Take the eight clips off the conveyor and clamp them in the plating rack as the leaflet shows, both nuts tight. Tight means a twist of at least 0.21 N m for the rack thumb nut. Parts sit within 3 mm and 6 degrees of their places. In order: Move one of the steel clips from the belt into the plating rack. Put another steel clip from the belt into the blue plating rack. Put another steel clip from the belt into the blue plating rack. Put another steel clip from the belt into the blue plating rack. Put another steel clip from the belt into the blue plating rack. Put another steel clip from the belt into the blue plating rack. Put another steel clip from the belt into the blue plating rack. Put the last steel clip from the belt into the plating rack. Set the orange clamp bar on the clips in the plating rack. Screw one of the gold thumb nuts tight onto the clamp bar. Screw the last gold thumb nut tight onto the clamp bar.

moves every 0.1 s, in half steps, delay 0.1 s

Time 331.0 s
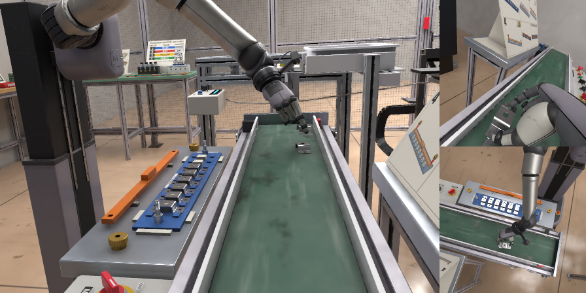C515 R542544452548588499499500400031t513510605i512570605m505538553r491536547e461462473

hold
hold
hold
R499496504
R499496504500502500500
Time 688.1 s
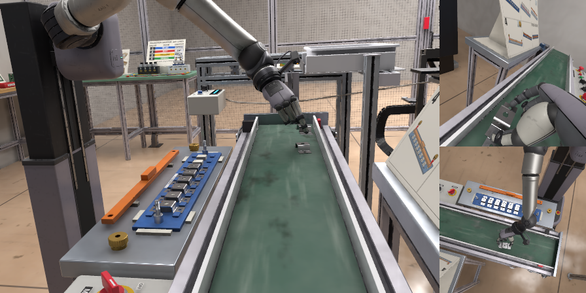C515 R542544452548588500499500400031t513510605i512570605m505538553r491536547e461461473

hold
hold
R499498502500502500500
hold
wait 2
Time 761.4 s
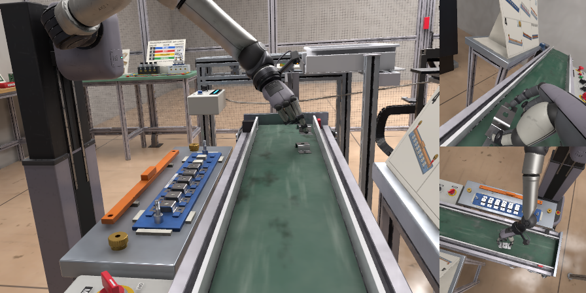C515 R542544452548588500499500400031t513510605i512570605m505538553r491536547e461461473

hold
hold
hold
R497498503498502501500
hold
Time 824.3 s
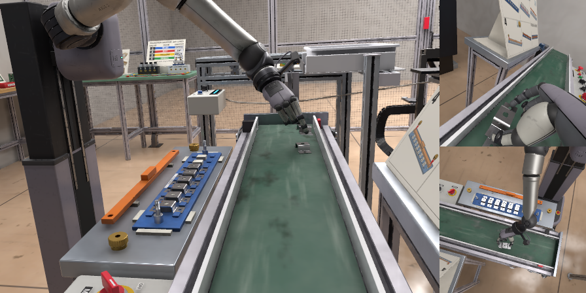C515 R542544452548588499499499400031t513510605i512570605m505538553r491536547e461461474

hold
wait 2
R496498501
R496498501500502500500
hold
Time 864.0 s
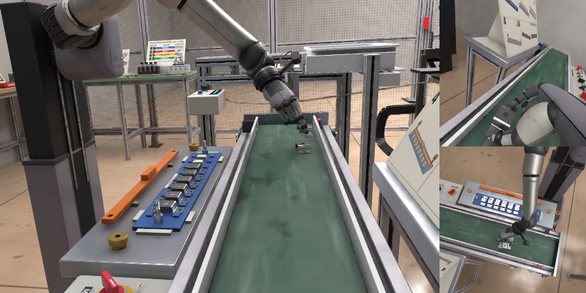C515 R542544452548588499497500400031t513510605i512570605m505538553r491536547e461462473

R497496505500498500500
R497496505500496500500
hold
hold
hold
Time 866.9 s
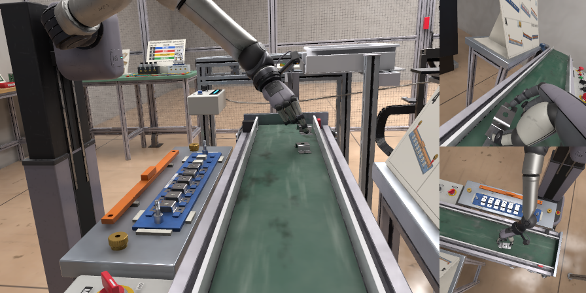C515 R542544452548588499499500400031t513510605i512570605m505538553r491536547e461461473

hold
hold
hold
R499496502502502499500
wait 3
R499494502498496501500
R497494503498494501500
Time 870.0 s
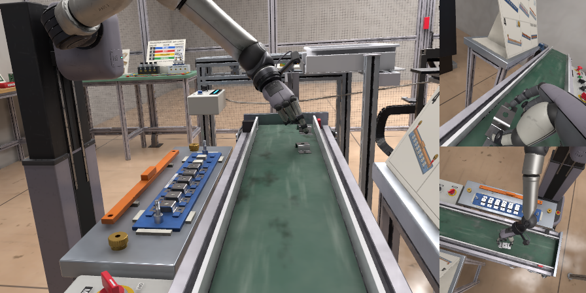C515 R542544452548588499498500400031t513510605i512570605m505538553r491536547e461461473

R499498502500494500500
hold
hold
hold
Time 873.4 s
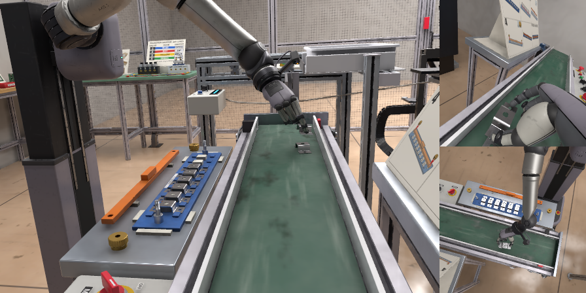C515 R542544453548588500500500400031t513510605i512570605m505538553r491536547e461461473

hold
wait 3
R499498502501500502500
hold
hold
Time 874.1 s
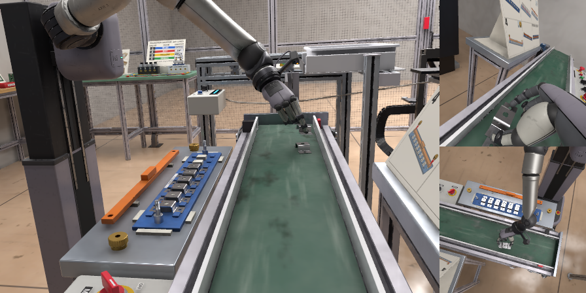C515 R542544453548588500500500400031t513510605i512570605m505538553r491536547e461461473

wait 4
R501496502
R501496502498502499500
hold
hold
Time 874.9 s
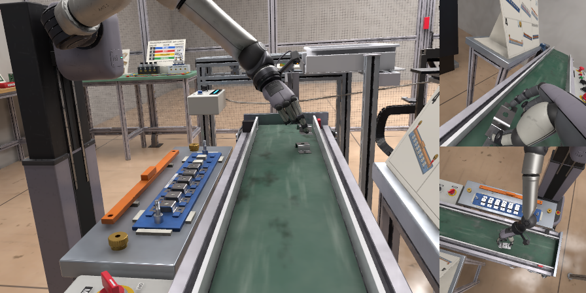C515 R542544452548588499499500400031t513510605i512570605m505538553r491536547e461461473

hold
R498498501
R498498501502502501500
hold
hold
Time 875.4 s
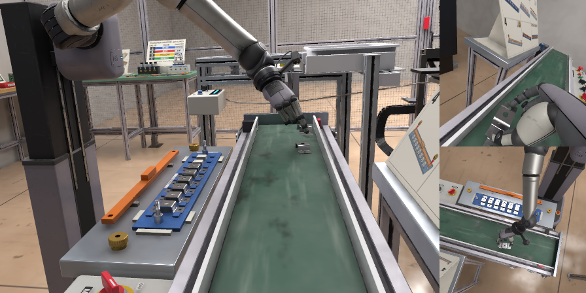C515 R542544452548588499498500400031t513510605i512570605m505538553r491536547e461461473

hold
R497498505498498499500
R497498505498496499500
hold
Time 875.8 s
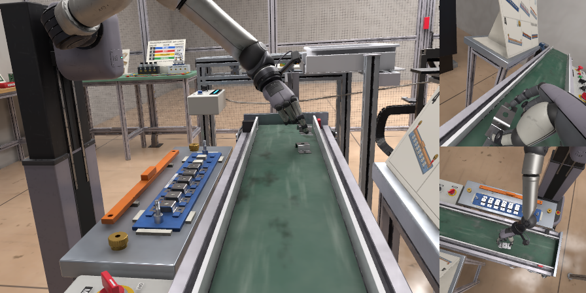C515 R542544452548588499499500400031t513510605i512570605m505538553r491536547e461461473

R497498503500498500500
hold
hold
R499496502
hold
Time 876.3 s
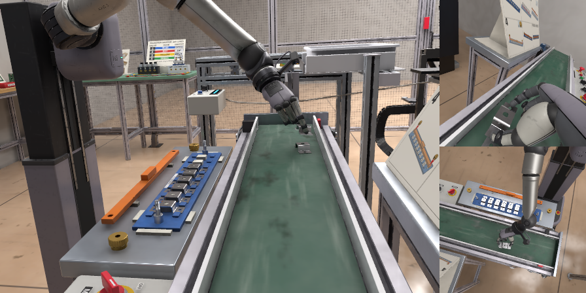C515 R542544453548588500500500400031t513510605i512570605m505538553r491536547e461461473

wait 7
R499498502500502500500
hold
hold
hold
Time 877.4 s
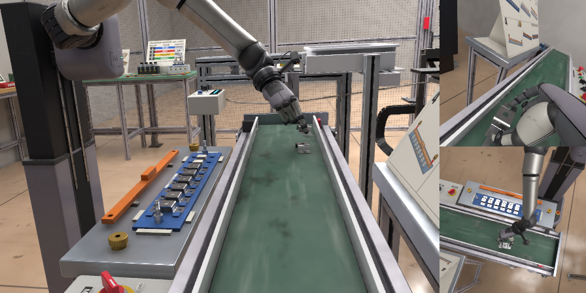C515 R542544452548588499499500400031t513510605i512570605m505538553r491536547e461461473

R499496502
hold
R499496502499498498500
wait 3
R499498502500502500500
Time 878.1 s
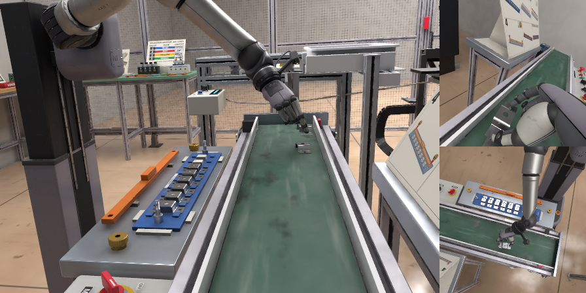C515 R542544453548587500500500400031t513510605i512570605m505538553r491536547e461461473

R498498501500504500500
hold
hold
hold
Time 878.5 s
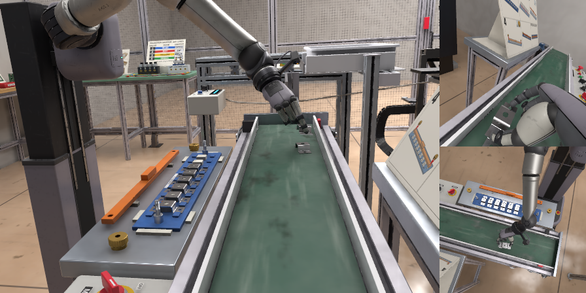C515 R542544452548588499498500400031t513510605i512570605m505538553r491536547e461461473

R499498504500498500500
hold
R499498504
R499496502500498500500
hold
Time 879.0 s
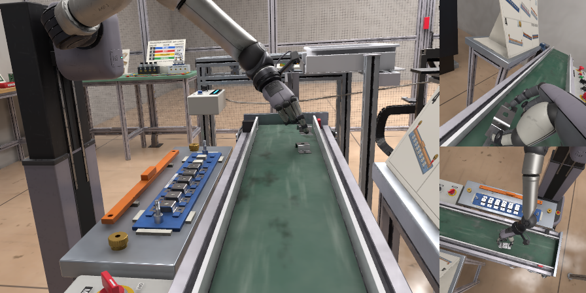C515 R542544453548588500499500400031t513510605i512570605m505538553r491536547e461461473

R499496502
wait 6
R496498501499500502500
hold
hold
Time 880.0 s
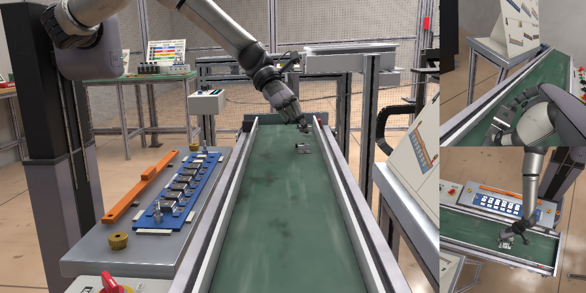C515 R542544452547588500500500400031t513510605i512570605m505538553r491536547e461461473

R499498502
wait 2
R499498502499502498500
hold
R499498502499502498500
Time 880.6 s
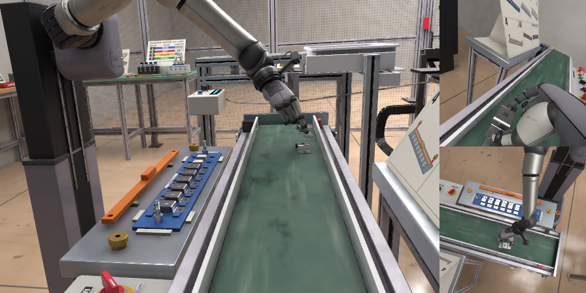C515 R542544452548588499499500400031t513510605i512570605m505538553r491536547e461461473

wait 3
R499496502
R499496502500498500500
hold
hold
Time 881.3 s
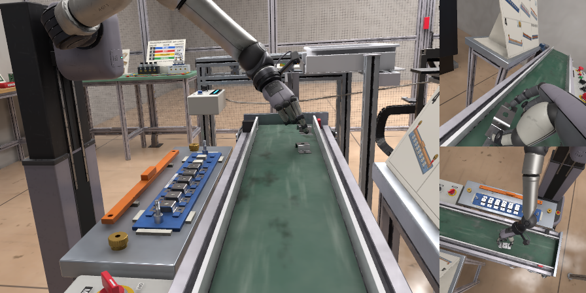C515 R542544452548588499499500400031t513510605i512570605m505538553r491536547e461461473

hold
R499496502500502500500
hold
hold
hold
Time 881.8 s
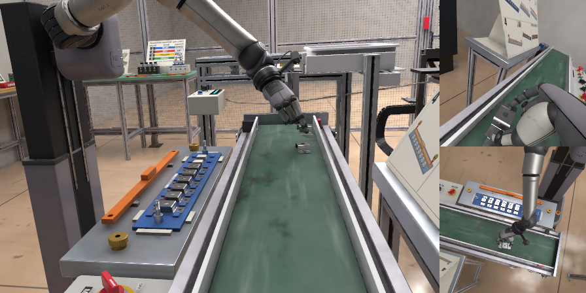C515 R542544452548588499499500400031t513510605i512570605m505538553r491536547e461461473

R499498502
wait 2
R499498504
R499498504500502500500
hold
R499498502
hold
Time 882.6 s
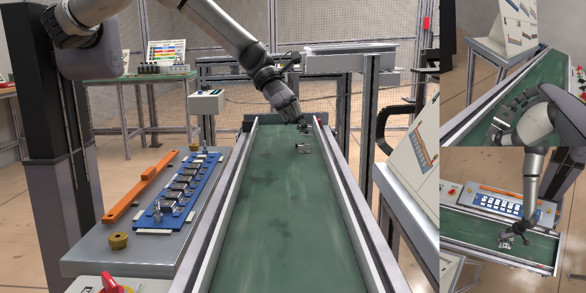C515 R542544453548588499498500400031t513510605i512570605m505538553r491536547e461461473

hold
R499498502500498500500
R497498503500496500500
hold
R496496501
hold
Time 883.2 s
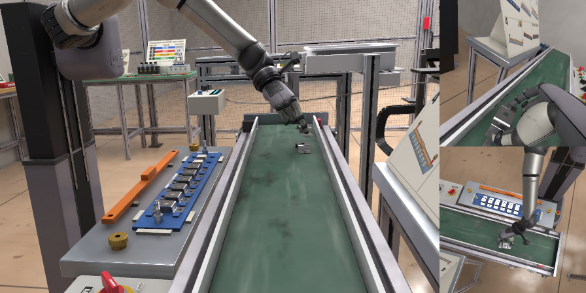C515 R542544453548588500500500400031t513510605i512570605m505538553r491536547e461461473

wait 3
R499496502499502498500
hold
R499498502500502500500
hold
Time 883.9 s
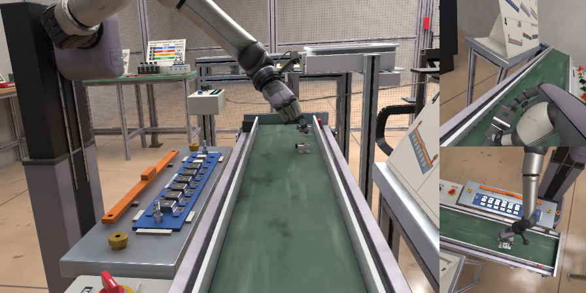C515 R542544452548588499499500400031t513510605i512570605m505538553r491536547e461461473

hold
hold
hold
R501496504
hold
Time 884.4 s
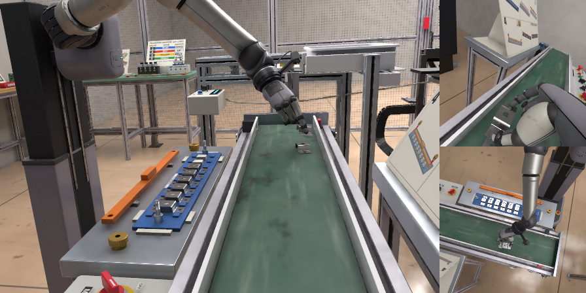C515 R542544452548588499498500400031t513510605i512570605m505538553r491536547e461461473

hold
hold
hold
R496498501
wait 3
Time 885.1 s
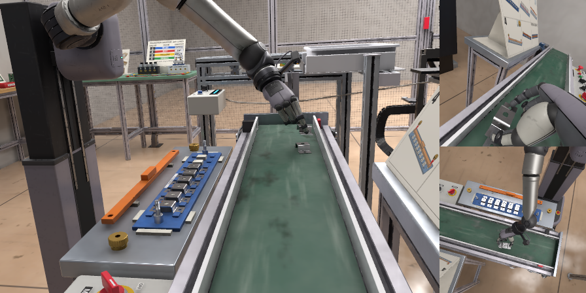C515 R542544452548588499498500400031t513510605i512570605m505538553r491536547e461461473

R499496502498498499500
hold
hold
hold
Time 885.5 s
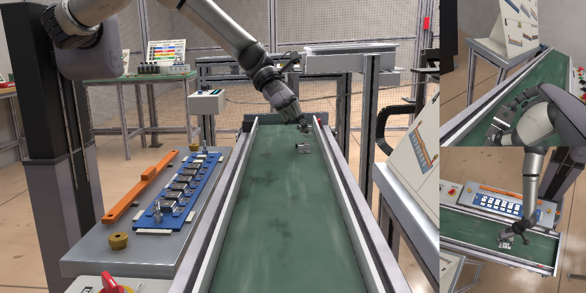C515 R542544452548588499499499400031t513510605i512570605m505538553r491536547e461461473

hold
R497498503501500502500
hold
hold
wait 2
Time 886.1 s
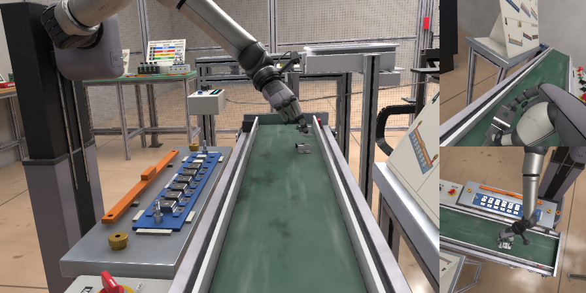C515 R542544452548588499499500400031t513510605i512570605m505538553r491536547e461461473

R501498502
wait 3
R497496503501500498500
hold
hold
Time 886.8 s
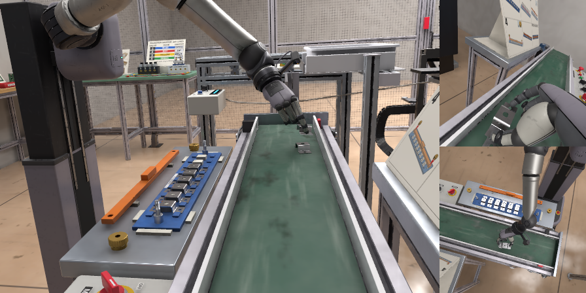C515 R542544453548588500499500400031t513510605i512570605m505538553r491536547e461461473

R499498502
hold
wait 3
R499498502498500501500
hold
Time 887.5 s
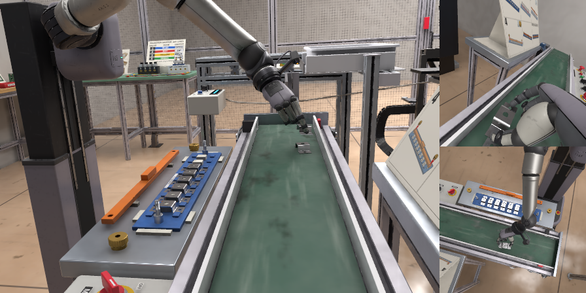C515 R542544453548587500499500400031t513510605i512570605m505538553r491536547e461461473

hold
hold
R497496503500502500500
hold
R499496502500502500500
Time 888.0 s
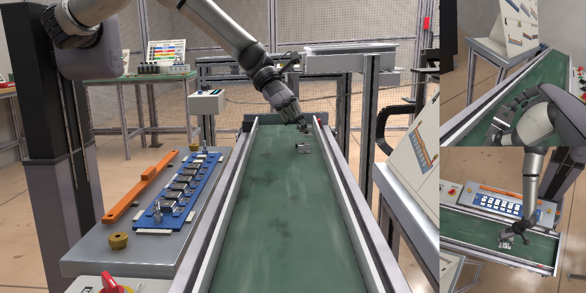C515 R542544452548588499499500400031t513510605i512570605m505538553r491536547e461461473

R499498502
R499498502
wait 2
R499496502500498500500
hold
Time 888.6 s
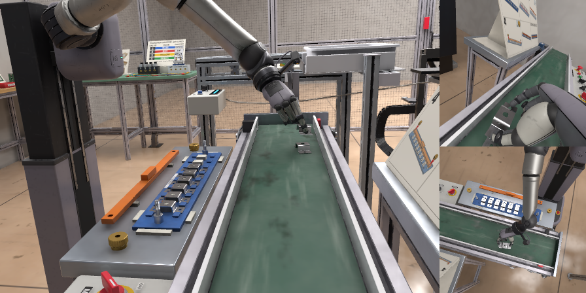C515 R542544452548588499498500400031t513510605i512570605m505538553r491536547e461461473

R499498502500498500500
R499498502500498500500
hold
hold
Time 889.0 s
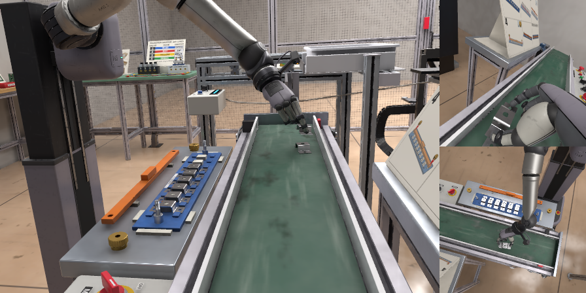C515 R542544453548588500500500400031t513510605i512570605m505538553r491536547e461461473

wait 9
R498498501
hold
hold
hold
R499496502498502499500
hold
